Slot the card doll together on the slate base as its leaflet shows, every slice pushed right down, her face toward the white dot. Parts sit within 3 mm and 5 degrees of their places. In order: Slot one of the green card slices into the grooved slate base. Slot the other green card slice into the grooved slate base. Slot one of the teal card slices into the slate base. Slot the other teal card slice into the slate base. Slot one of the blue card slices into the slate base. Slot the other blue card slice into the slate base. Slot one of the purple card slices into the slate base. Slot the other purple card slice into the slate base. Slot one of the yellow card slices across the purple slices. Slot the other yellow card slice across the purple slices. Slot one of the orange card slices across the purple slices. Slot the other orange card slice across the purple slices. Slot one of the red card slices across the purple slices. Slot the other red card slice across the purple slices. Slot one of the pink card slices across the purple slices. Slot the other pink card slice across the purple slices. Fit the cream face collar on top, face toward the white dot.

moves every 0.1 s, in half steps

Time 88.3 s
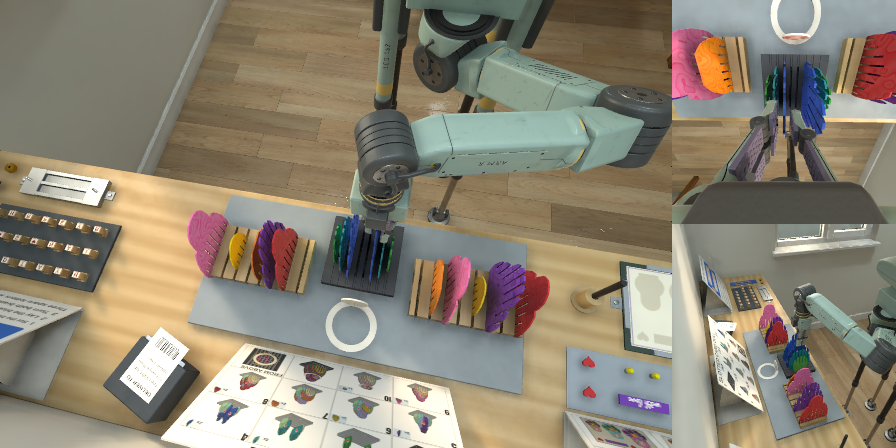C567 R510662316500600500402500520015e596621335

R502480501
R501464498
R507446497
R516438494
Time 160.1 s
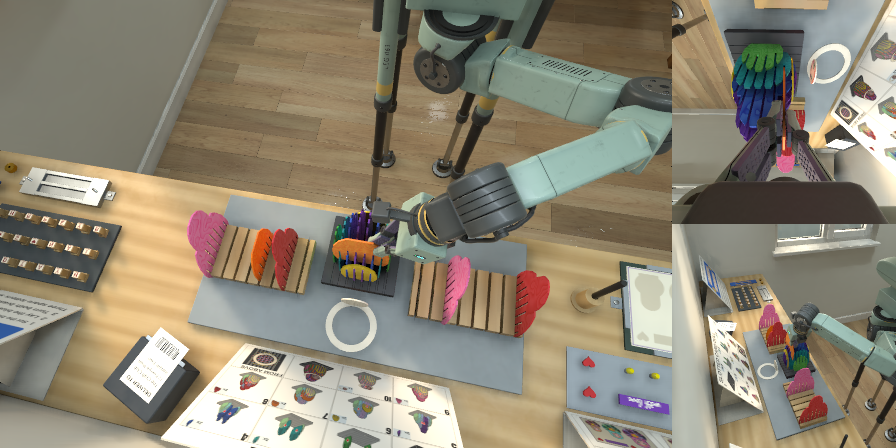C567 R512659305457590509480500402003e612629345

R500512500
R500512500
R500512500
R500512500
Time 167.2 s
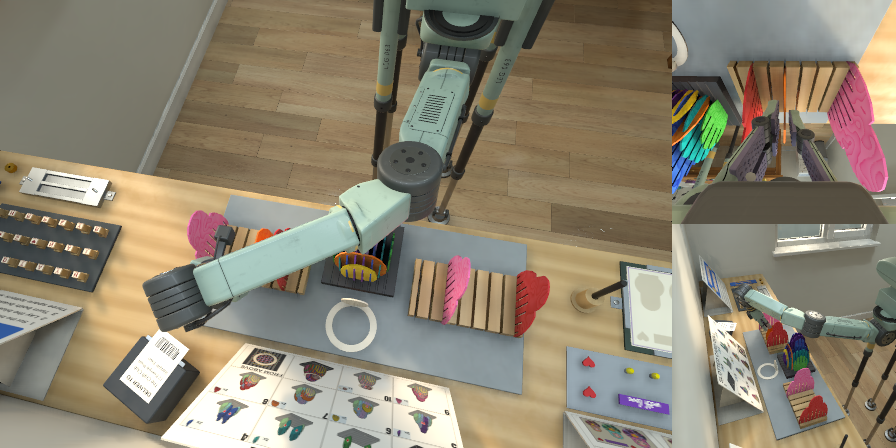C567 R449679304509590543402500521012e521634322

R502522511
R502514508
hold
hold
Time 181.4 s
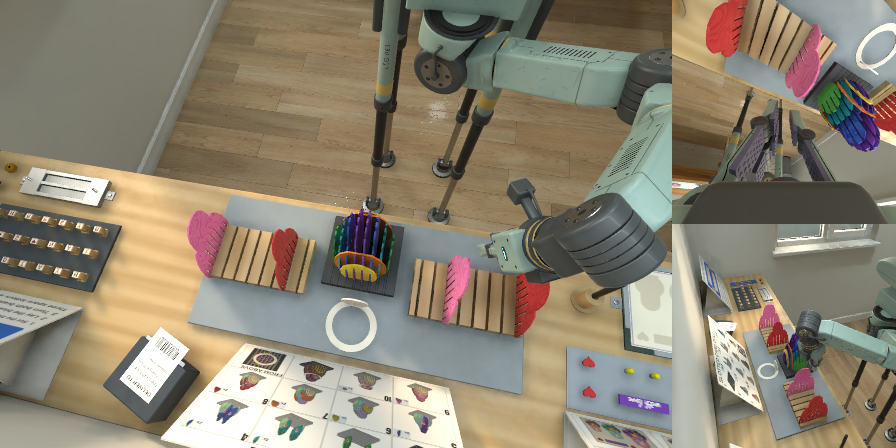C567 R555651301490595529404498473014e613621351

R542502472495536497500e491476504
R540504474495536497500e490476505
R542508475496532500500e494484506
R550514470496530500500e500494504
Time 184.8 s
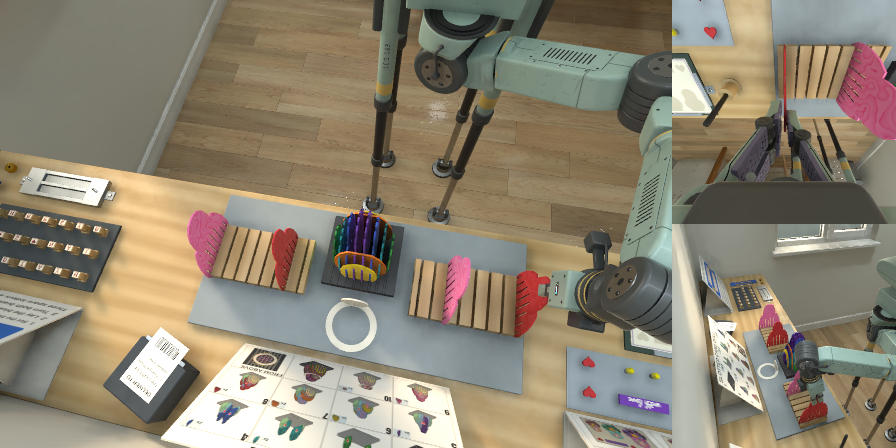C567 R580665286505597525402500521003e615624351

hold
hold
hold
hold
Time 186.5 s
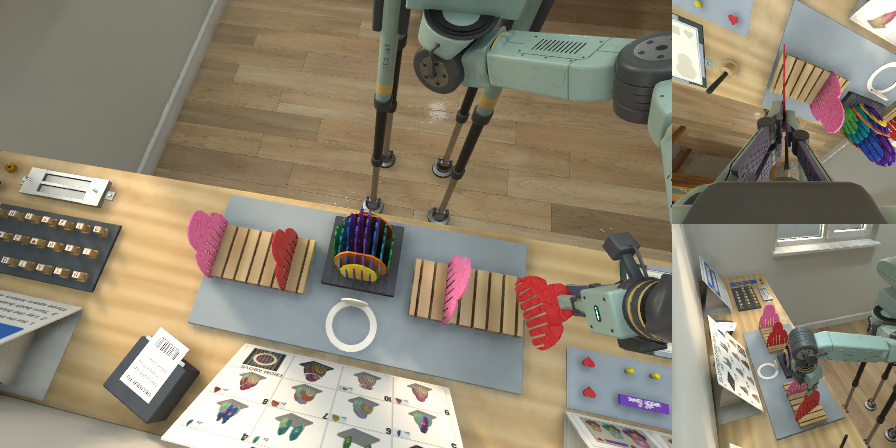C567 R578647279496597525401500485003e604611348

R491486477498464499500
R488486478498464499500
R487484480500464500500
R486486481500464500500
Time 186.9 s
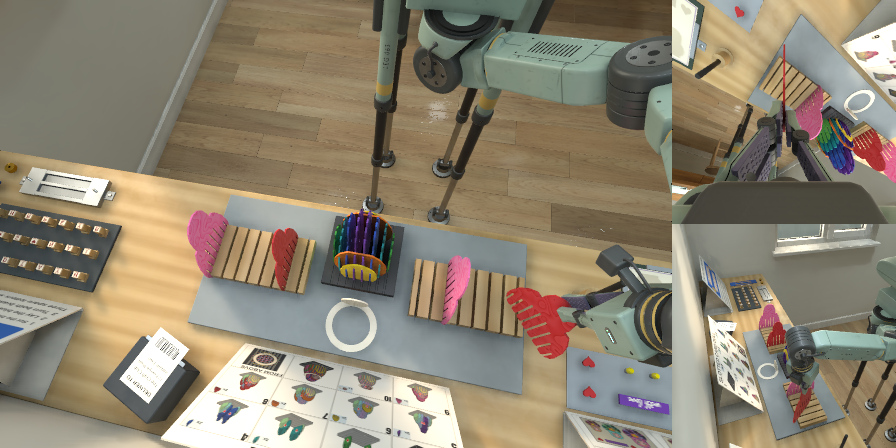C567 R576644275491597523408501460003e601611345

R483484482500464500500
R480484483500464500500
R478484486499464502500
R477484488497464501500
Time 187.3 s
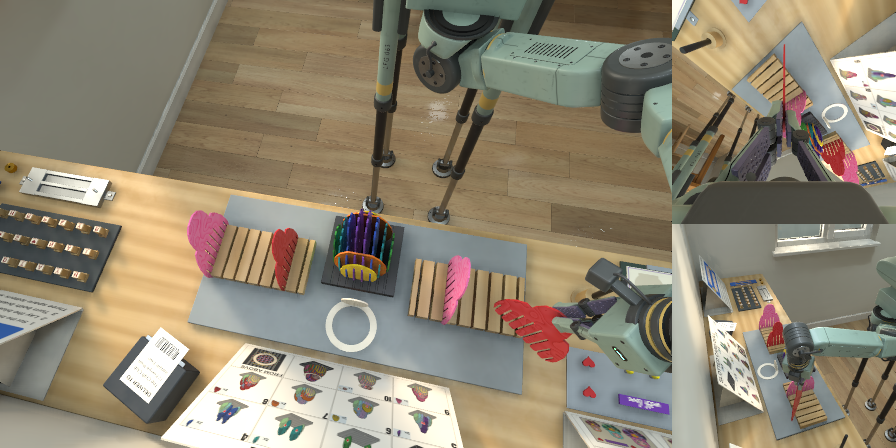C567 R572640271484597519424500435003e598610343

R474482488498464499500e488484504
R474480488500464500500e485482502
R473480490500462500500e487486501
R475482491500464500500e496496500
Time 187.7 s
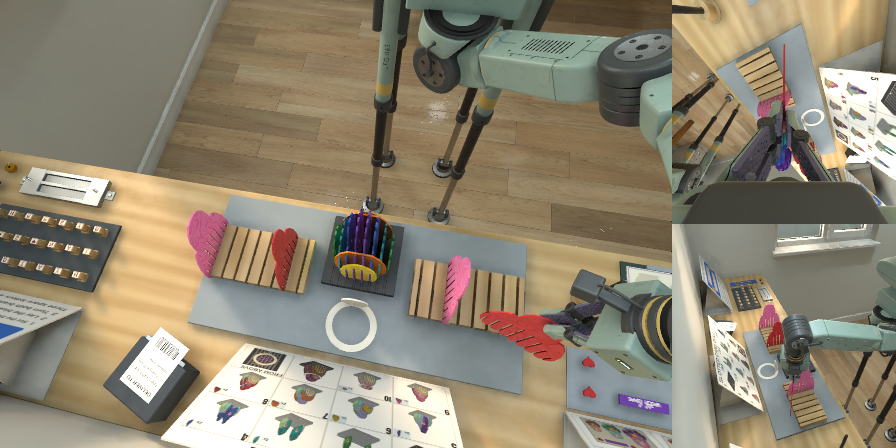C567 R566636269480597514443501418003e595607344

R471480493500464500500e498500499
R459472498499466502500e495498497
R448466503499470502500e490496496
R437460510500474500500e486492496
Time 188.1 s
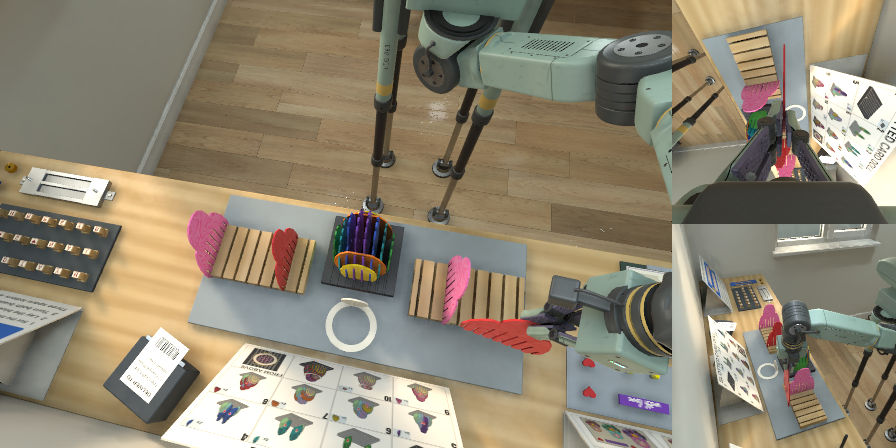C567 R558630268477597509464500407003e594606343

R431456515500478500500e485492493
R428454520500478500500e481488497
R430454524500480500500e481488497
R430456529500486500500e479490496
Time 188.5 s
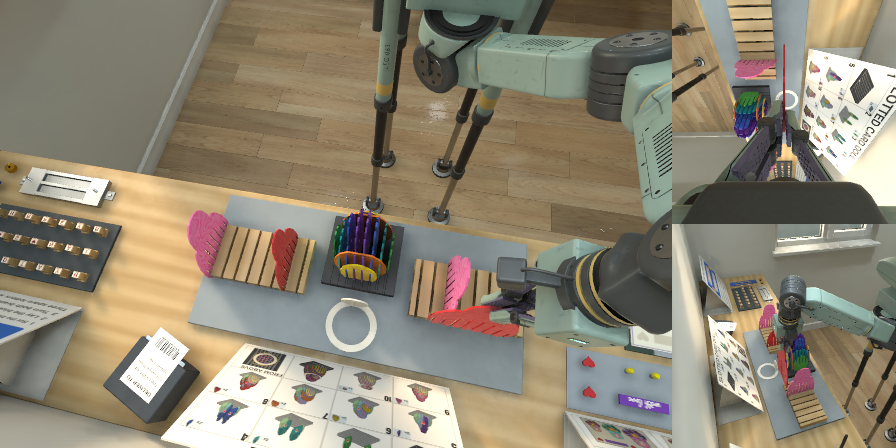C567 R543621273477597505478500402003e590604343

R431458534e481494493
R432462540e481496493
R433464543e481496493
R435470546e484498495
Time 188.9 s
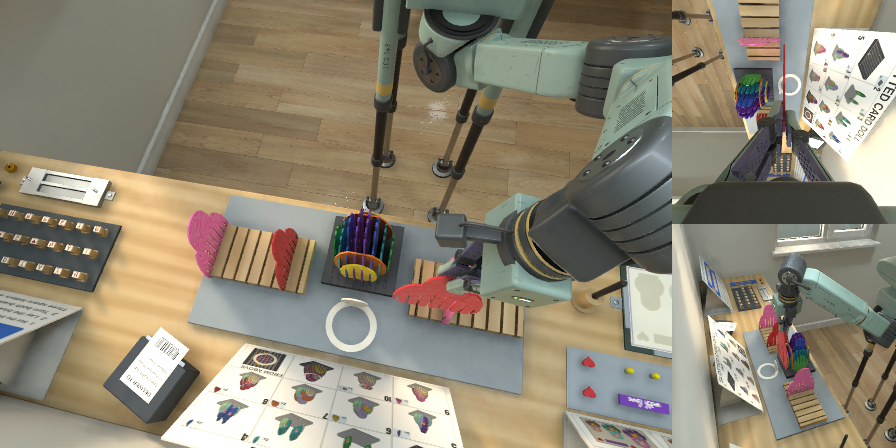C567 R529613281477597505479500402003e586603341

R435474554e489498495
R440484557502500501500e496498500
R441492560e499498502
R440498564e501500503
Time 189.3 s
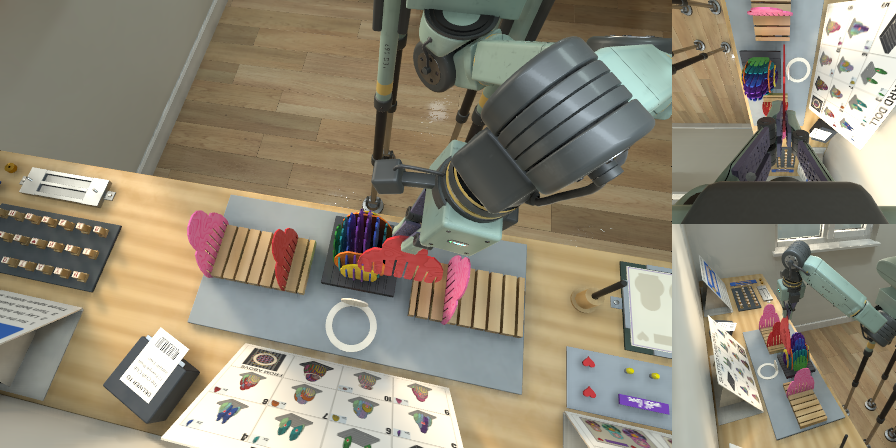C567 R516610293477597505480500402003e585602341

R445500564e501500503
R449502569e505500503
R458506570e510500504
R470508559e508510495
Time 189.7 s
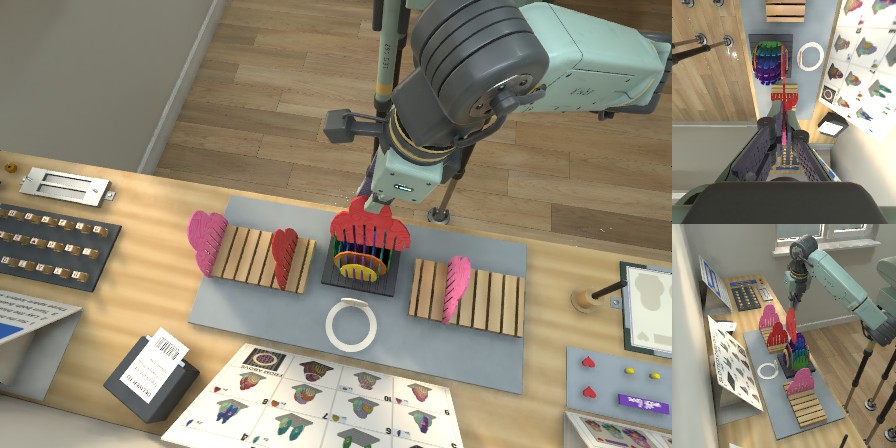C567 R507611305477597505480500402003e585601342

R480508542e501520487
R489504521e500518486
Re500508493
hold
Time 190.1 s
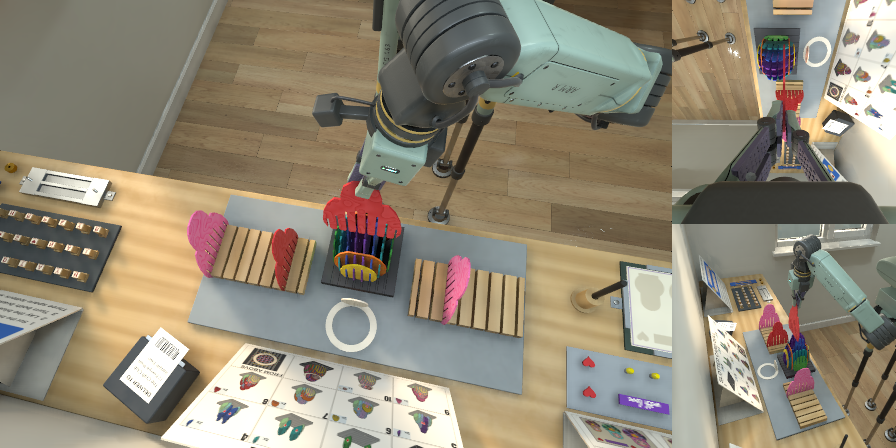C567 R504612311476597505479500402003e586604340

hold
hold
R502502501
R503504502499500502500
R502508504
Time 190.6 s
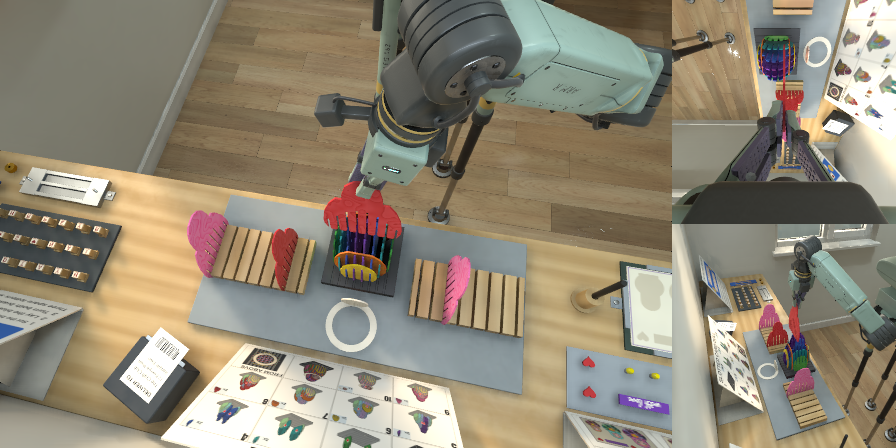C567 R505612311476597505479500402003e586604340

R501510503
R500512500
R500512500
R502512501
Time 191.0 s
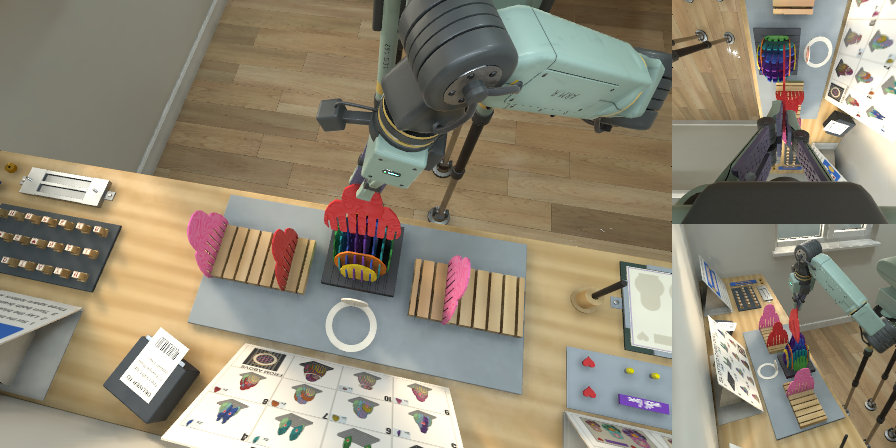C567 R505615311476597505479500402003e588606340

R502512501
R500512500
R500512500500502500500
R500512500
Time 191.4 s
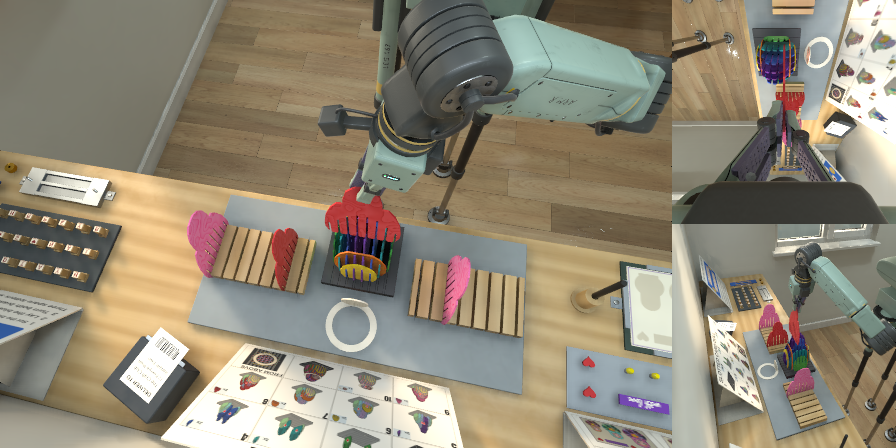C567 R505617311476597505479500402003e589607339

R500512500
R500512500
R500512500
R500512500
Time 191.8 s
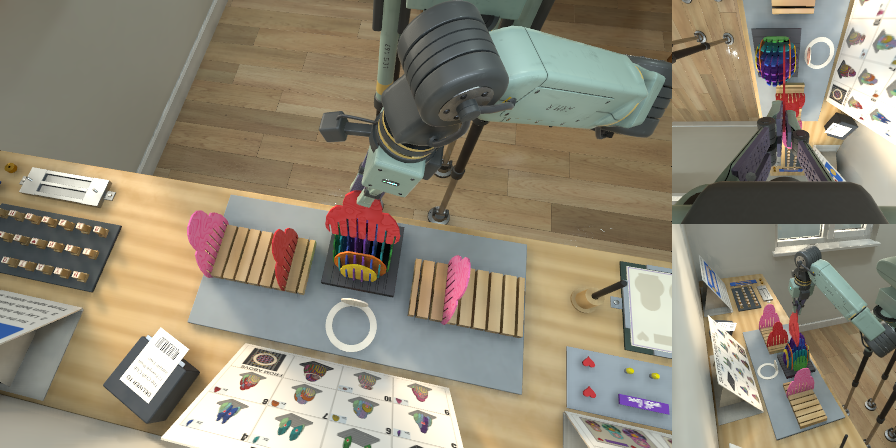C567 R505620311475597505479499402003e590608339

R500512500
R500512500
R500512500
R500512500
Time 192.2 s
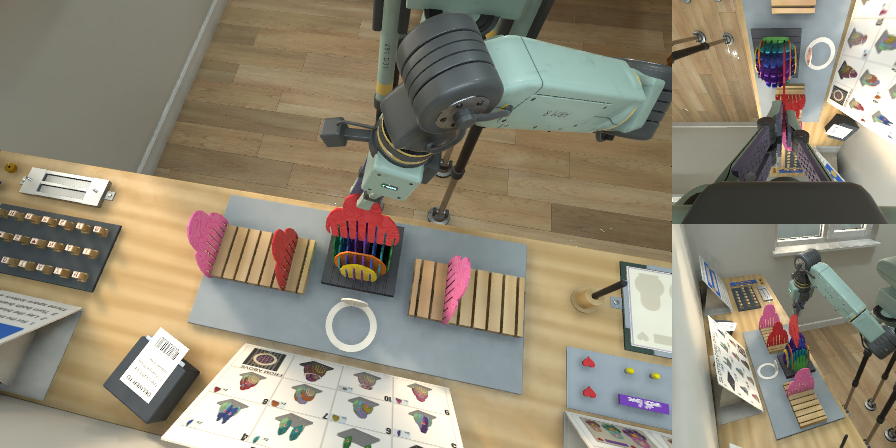C567 R505622311475597505478499402003e591610339

R500512500
R500512500
R500512500
R500512500
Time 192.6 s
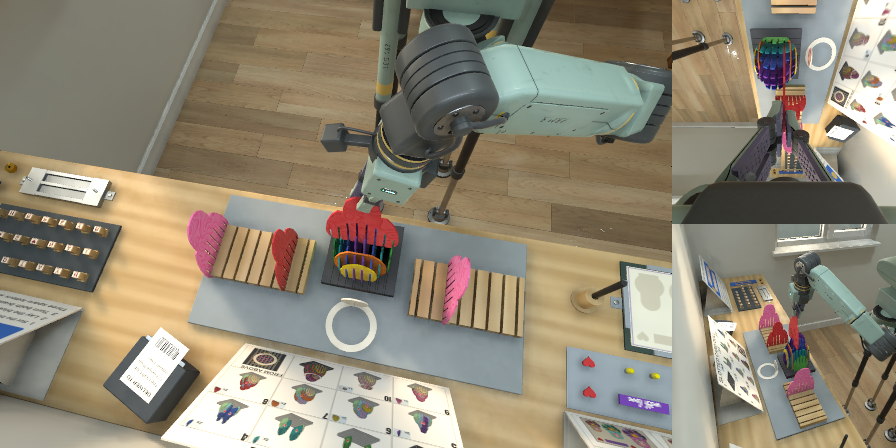C567 R505625311475597505479500402003e592611338

R502512501
R502512501
R500512500
R500512500
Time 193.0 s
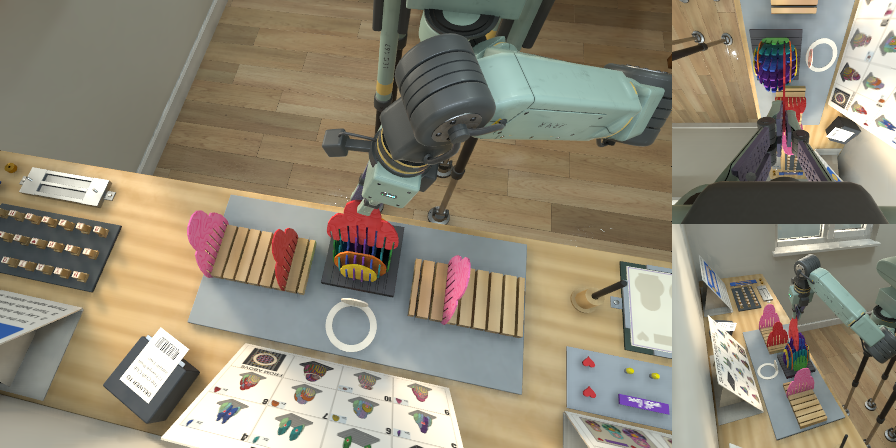C567 R505627311475597505479499402003e593612338

R500512500
R500512500
R500512500
R500512500
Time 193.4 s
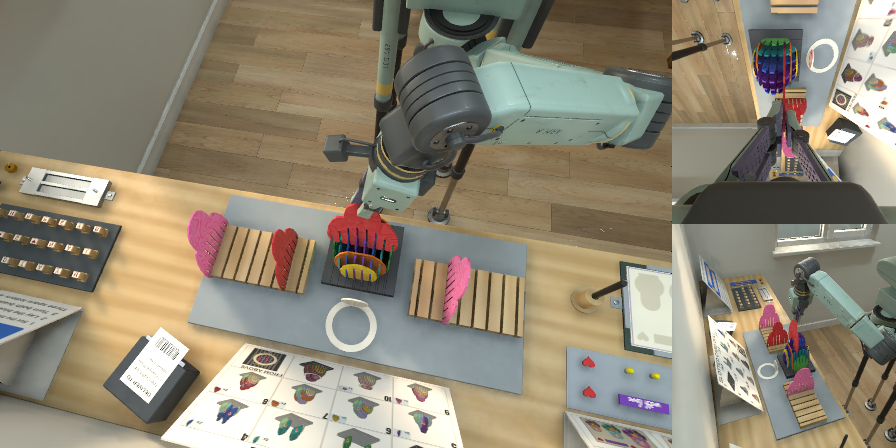C567 R505630311475597505479500402003e594614338

R500512500
R500512500
R500512500
R500512500
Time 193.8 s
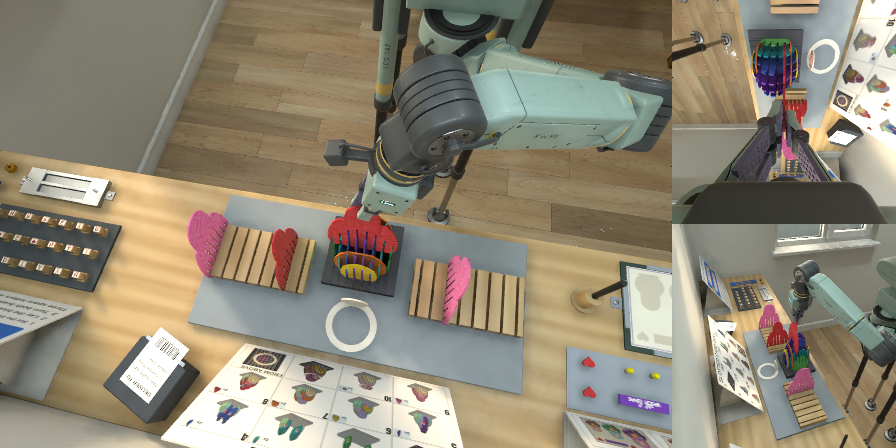C567 R505633311475597505479499402003e594615338

R500512500
R500512500
R500512500
R500512500
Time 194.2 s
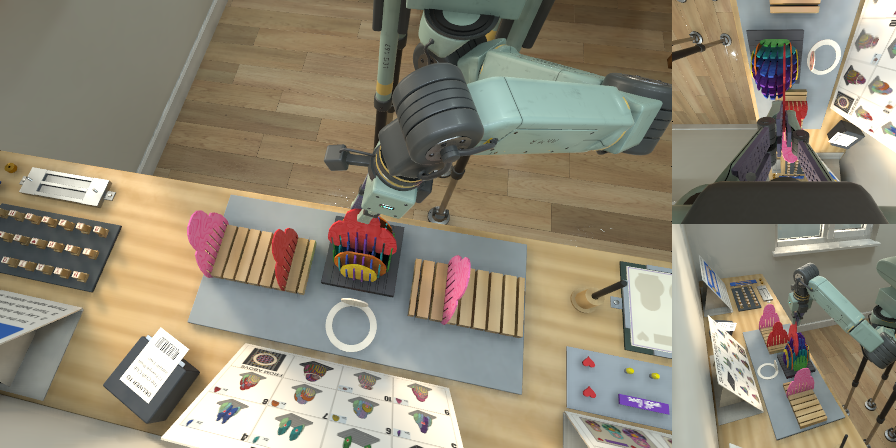C567 R505635311475597505479499402003e595616337

R502512501
R502512501
R502512501
R500512500
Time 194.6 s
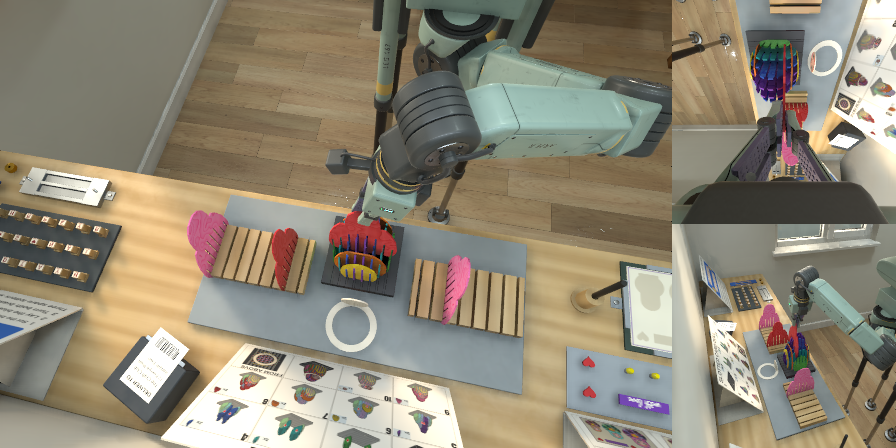C567 R505637311475597505479499402003e596617337

R500512500
R498512499
R500512500
R500512500
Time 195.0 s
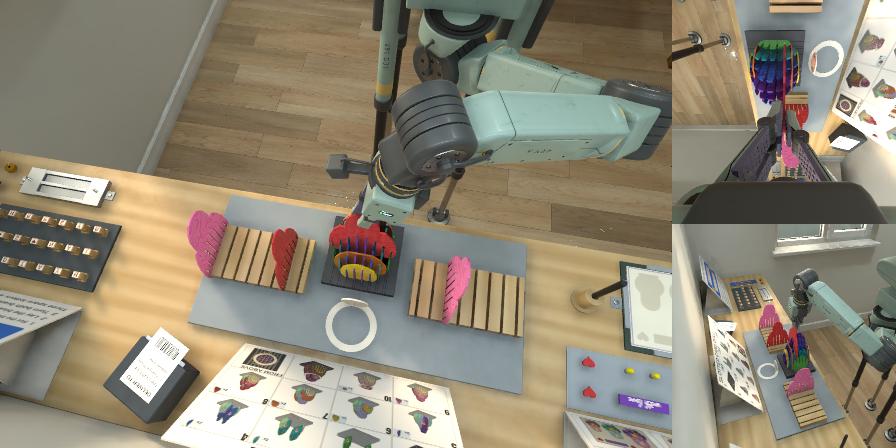C567 R505640311475597505479500402003e597619337

R500512500
R500512500
R500514500
R500514500
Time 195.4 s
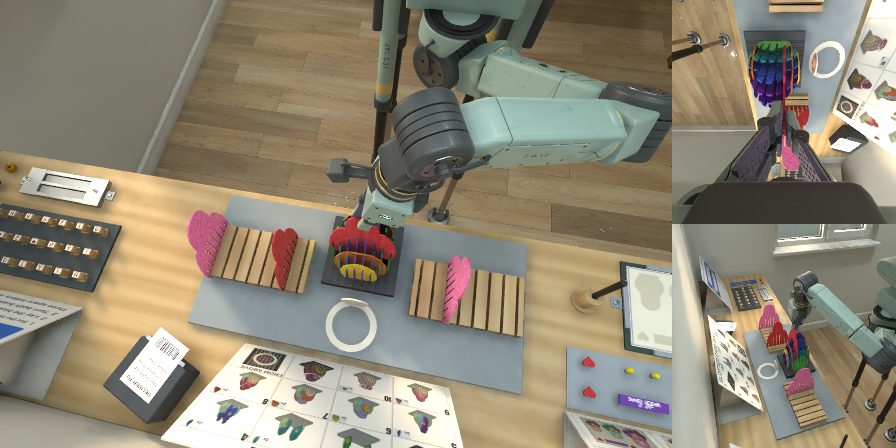C567 R505643311475597505479500402003e597620337

R499512502
R499512502
R500512500
R500512500
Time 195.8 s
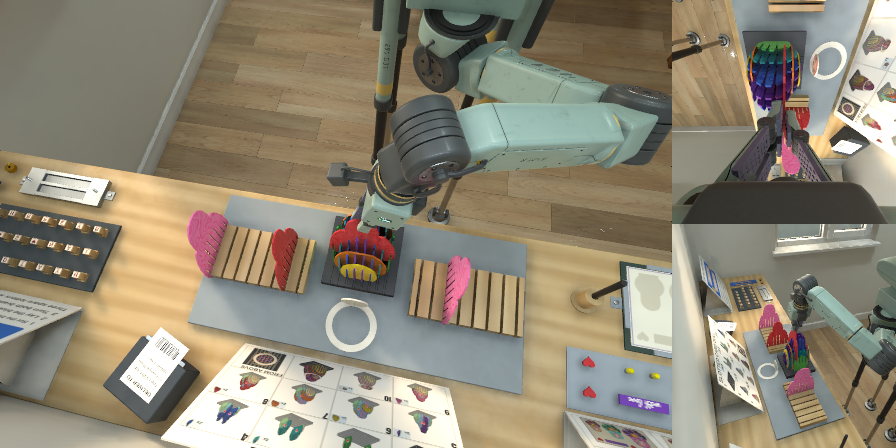C567 R505645311475597505479500402003e598621336

R500510500
R500510500
R500512500
R500512500
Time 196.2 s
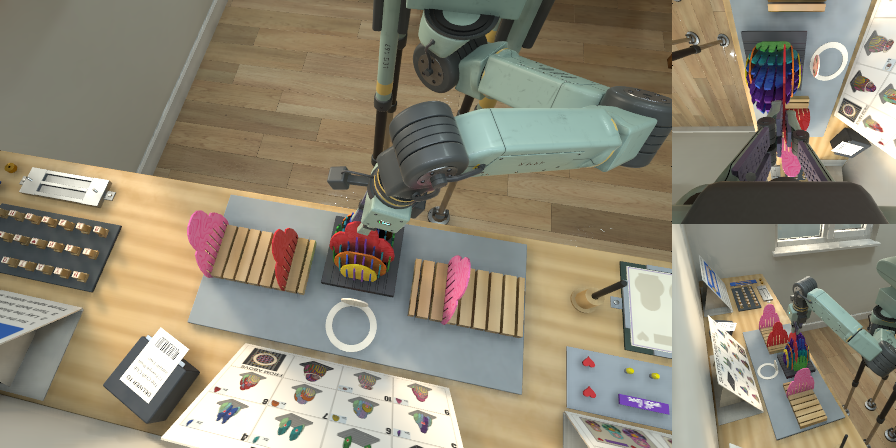C567 R505647311475597505479499402003e599622336

R500512500
R500512500
R500512500
R500512500
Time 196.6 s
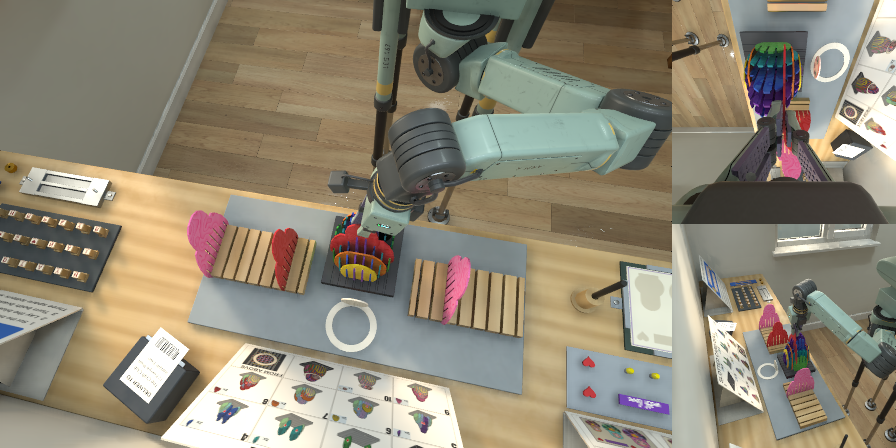C567 R505650311476597505479500402003e599624336

R500512500
R502512501
R502510501
R500510500
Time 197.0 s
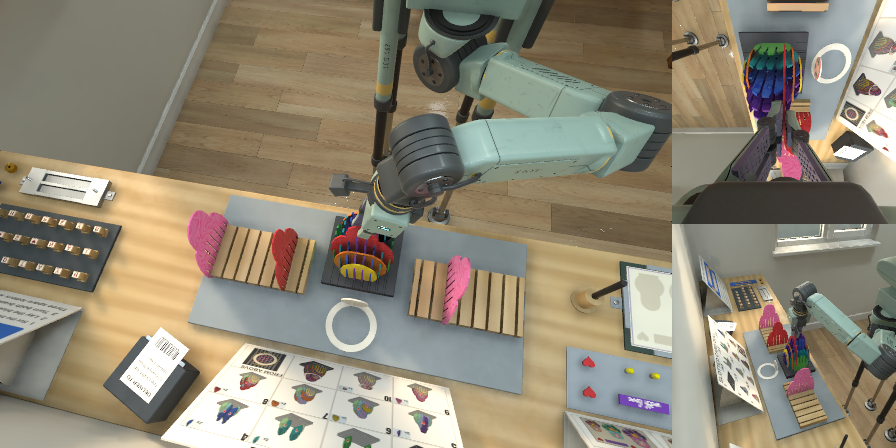C567 R505652311475597505479499402003e600625336

hold
hold
hold
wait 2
R500500500500500500514
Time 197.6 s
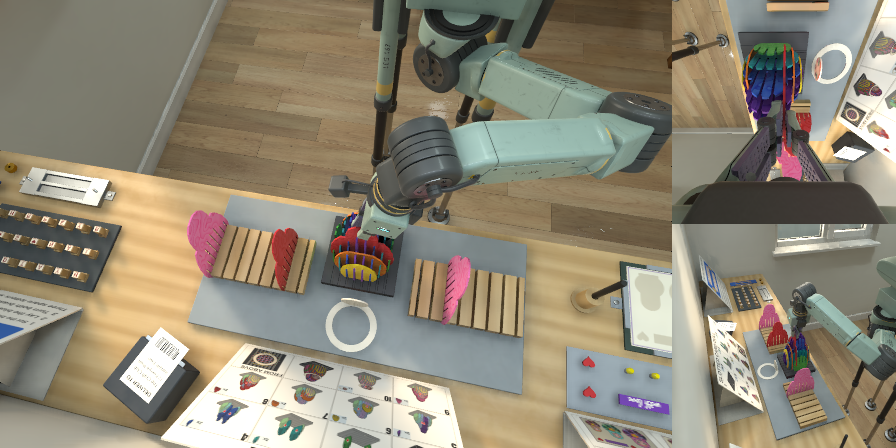C567 R505653311475597505479500402003e600625336

R500500500500500500508
hold
hold
hold
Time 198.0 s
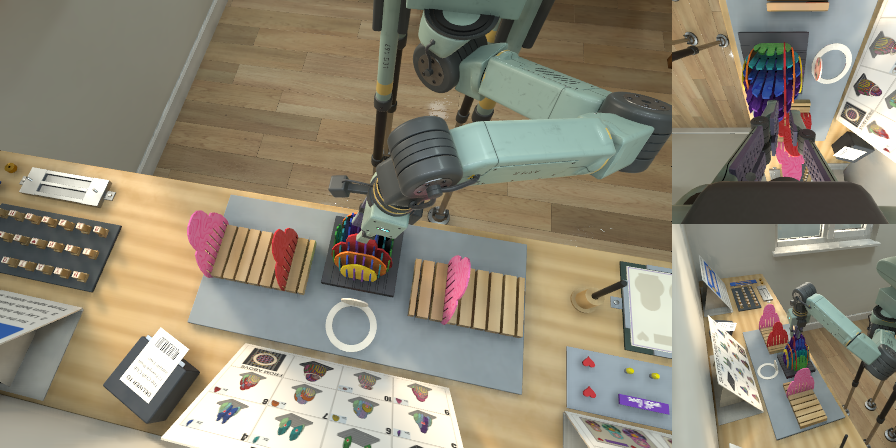C567 R505653311475597505479500402014e600625336

R502500501
R500492500
R497474501
R492464502500504500500
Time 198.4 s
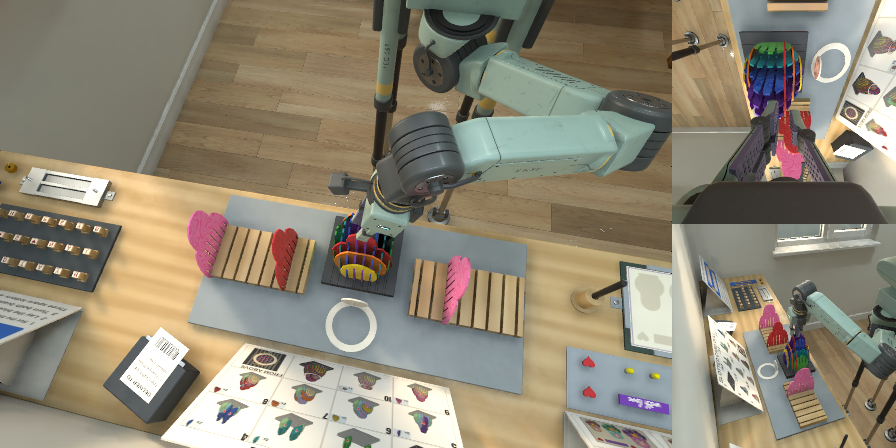C567 R504650311475597505478500402014e599624336

R485470502500516500500
R477486502500528500500
R471496501500536500500
R468498501500536500500
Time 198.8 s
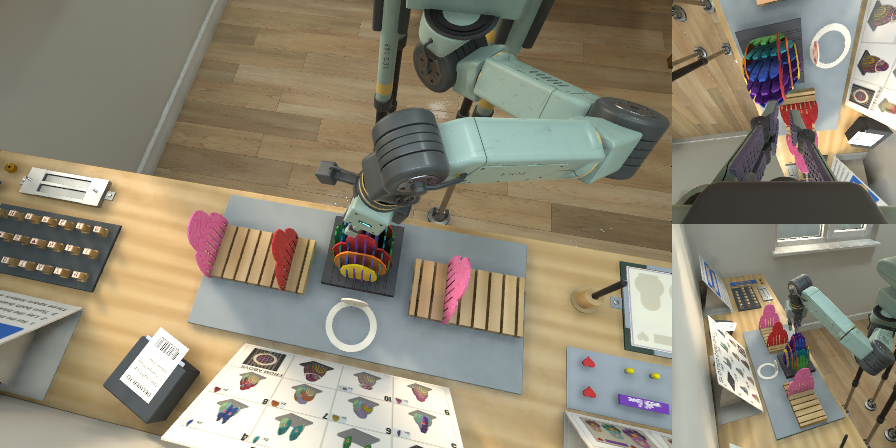C567 R500647312477597510459500409014e593624332

R467498500500536500500
R468500501500536500500
R468500501500536500500
R468500501500536500500
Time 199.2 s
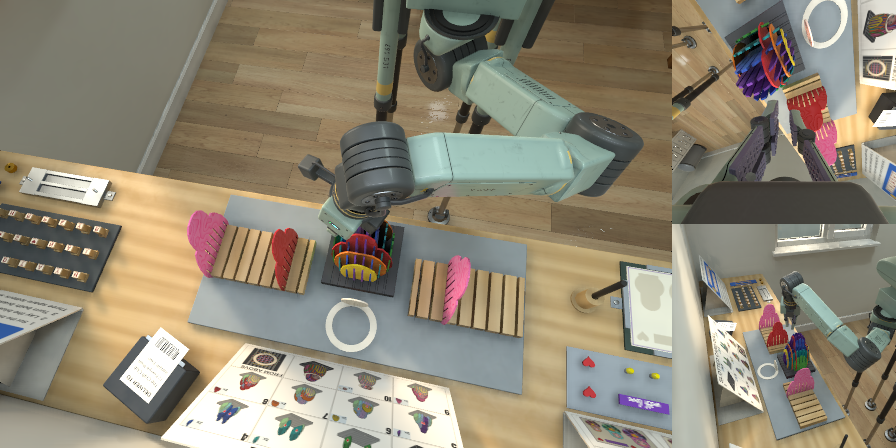C567 R493647312480597516438500422014e585625327

R470500502500536500500
R468500501500536500500
R468502501500534500500
R468502501500536500500e455494488
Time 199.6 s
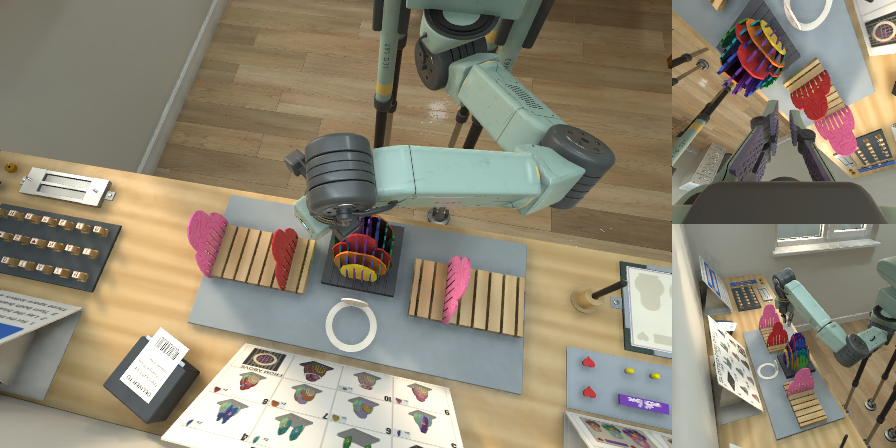C567 R487647312485597520420500440014e575627323

R467504500498536499500e460482496
R465504499498536499500e458478499
R465506499500536500500e454490494
R465508499500536500500
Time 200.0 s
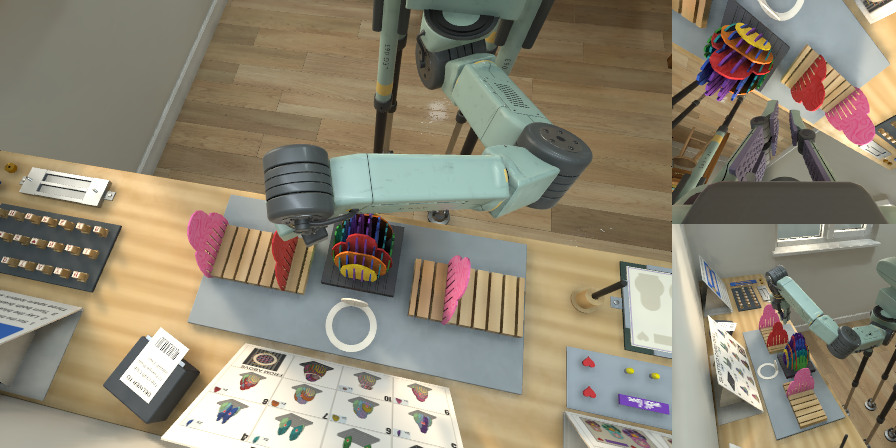C567 R481648312490597523408501460014e566624322

R465510499500536500500
R462510500499536502500e454492497
R463510498499534502500e457484504
R465508499500534500500e454490502
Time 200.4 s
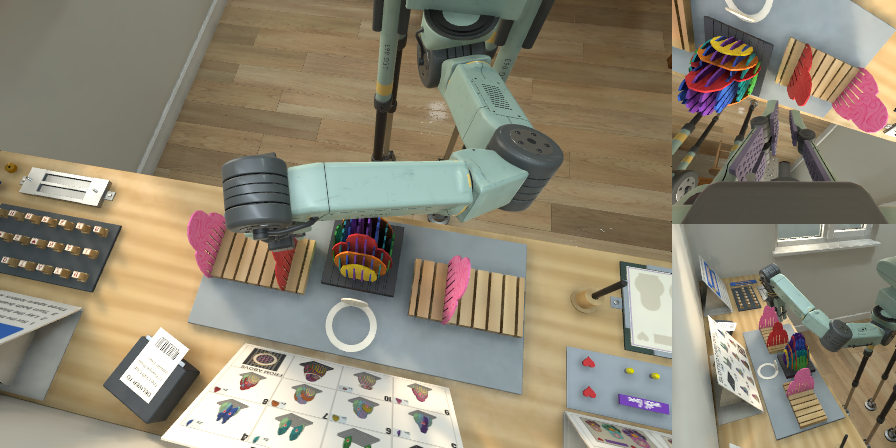C567 R473649312496597525401500485014e556623321

R468510498500536500500
R466516497500536500500
R468526498499532502500
R469532500499528502500e466500502
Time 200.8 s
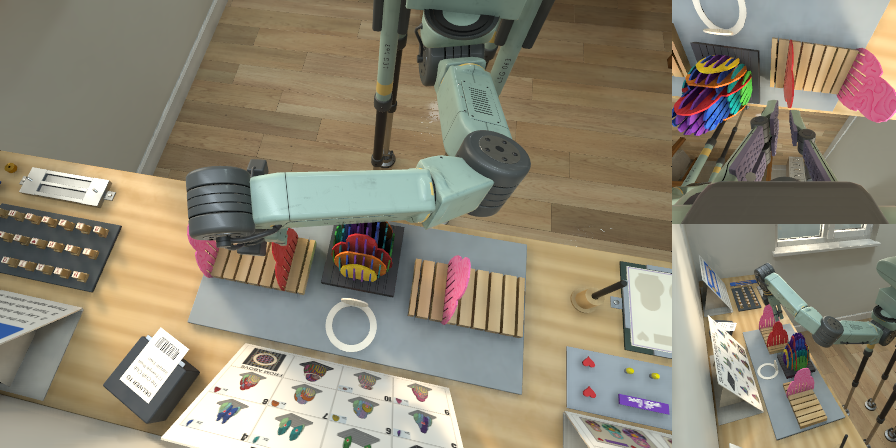C567 R466653311502597525400500509014e546625320

R476538501500522500500e481494504
R485532502498514499500
R494518501
R498506499499502502500
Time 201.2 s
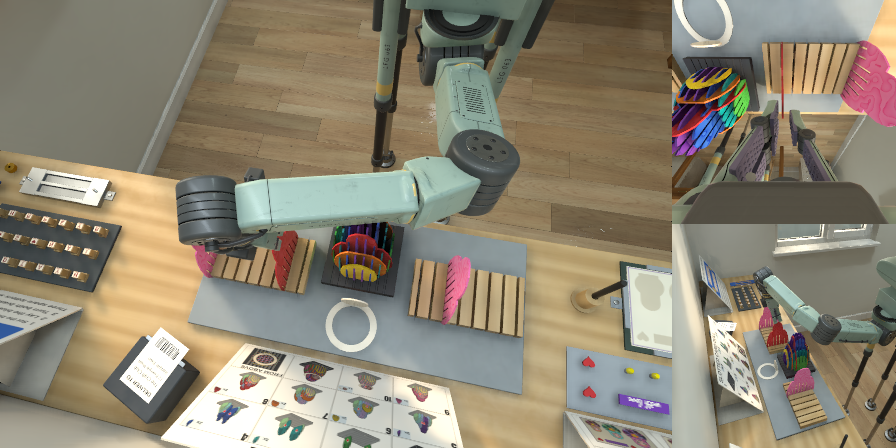C567 R463659312506597524402501520014e543624321

hold
hold
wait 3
R502502501
R503506499
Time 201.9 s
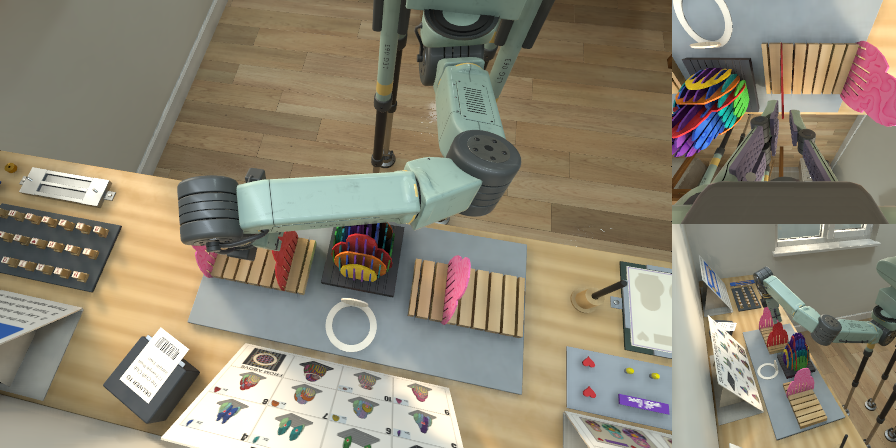C567 R463659312505597524402500521014e543625320

R503510499
R503512499
R503512499
R503512499
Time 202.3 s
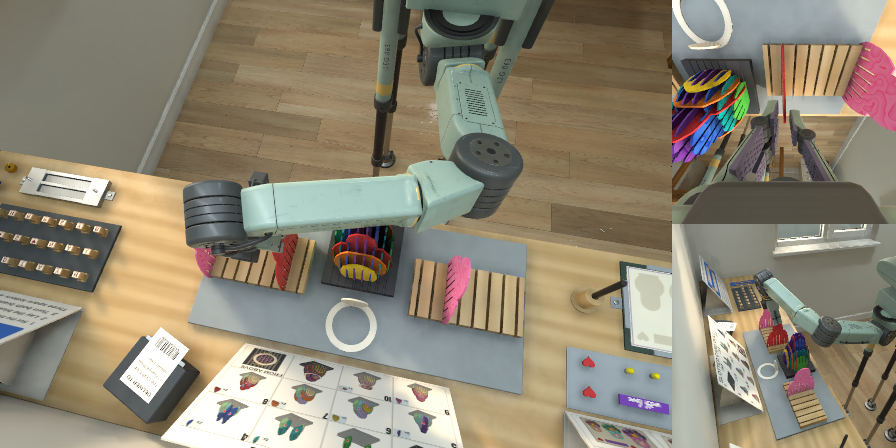C567 R464662311505597524402500521014e544626320

R503512499
R503512499
R503510499
R503510499
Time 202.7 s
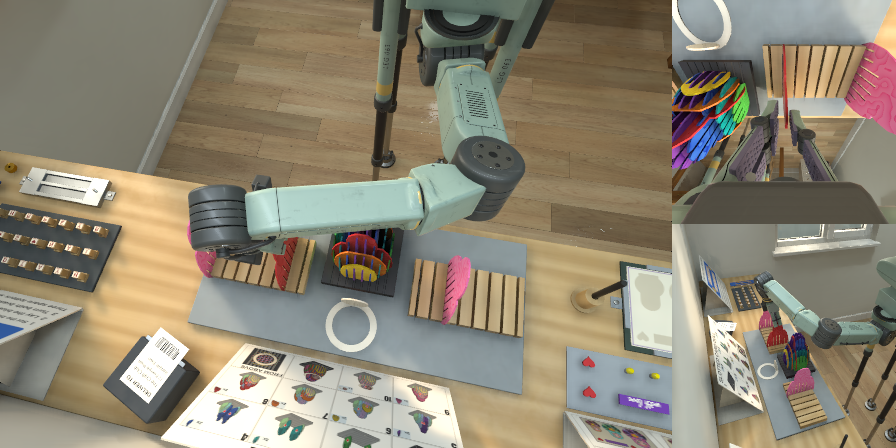C567 R464664311505597524402500521014e545627319

hold
hold
hold
R500500500501500498486
hold
